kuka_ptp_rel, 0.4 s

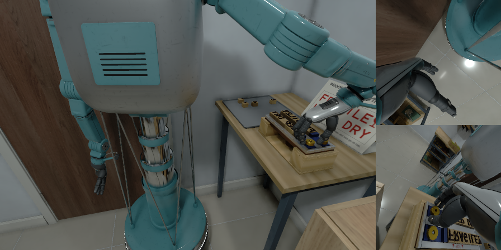R joints -63 24 64 79 86 -105 -155, -133 -533 904, 0 1 -100, 8 100 1, 32, tips 15 23 124, 21 71 125, 4 71 125. L joints -9 4 -9 23 -6 -31 28, -73 278 542, -82 -3 -57, -54 -29 79, 96, tips 15 12 123, 21 -106 124, 4 -106 125. Torso joints 418. Base. Camera -648 -204 1268, 85 8 -52, 8 -100 -3

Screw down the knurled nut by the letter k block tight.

R: PTP_REL {A1 -3.20, A2 1.69, A3 -3.22, A4 -0.21, A5 4.13, A6 3.83, A7 0.01}
R: GRIP(24.0)
R: SET_thumb({thumb_x -0.1, thumb_y 4.2, thumb_z 0.0})
R: SET_index({index_x -0.5, index_y -4.3, index_z 0.0})
R: SET_middle({middle_x 0.0, middle_y -4.8, middle_z 0.8})
L: PTP_REL {A1 1.36, A2 -0.20, A3 -0.21, A4 -2.87, A5 -0.21, A6 1.45, A7 0.36}
SET_torso({t1 1.5})
